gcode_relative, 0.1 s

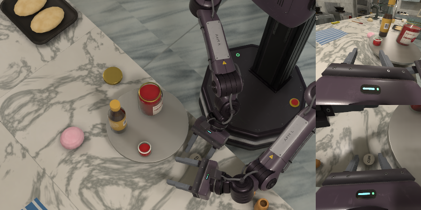R 656 189 42, 66 10 -74, 15 -99 0, 58. L 769 201 132, 43 -87 -24, -90 -45 0, 66. Camera 1130 521 1579, -30 -32 -90, -73 69 -1

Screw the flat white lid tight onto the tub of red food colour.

T1 G91 G1 X0.0 Y-0.1 Z-6.6
